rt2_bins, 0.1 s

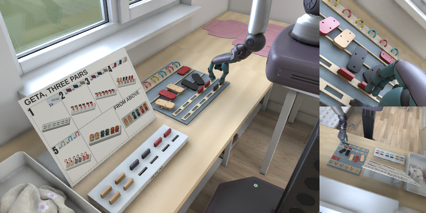R 373 -159 72, 5 0 -100, 99 -10 5, 20, tips 15 29 124, 24 64 126, 7 64 126, -10 40 66, -21 39 60. Base. Camera 58 839 703, 41 -67 -61, -85 -52 0

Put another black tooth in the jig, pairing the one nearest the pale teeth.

0 128 127 127 128 128 128 203 128 128 128 128 128 128 128 128 128 128 128 128 128 128 128 128 128 128
